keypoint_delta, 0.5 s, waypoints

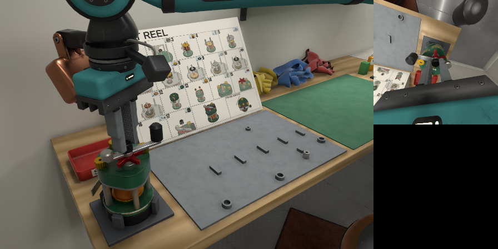R -100 238 376, 0 100 0, -47 0 -88, 18. Camera 409, -1 49 87, 100 2 0

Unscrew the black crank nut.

R500500501458500489541500509
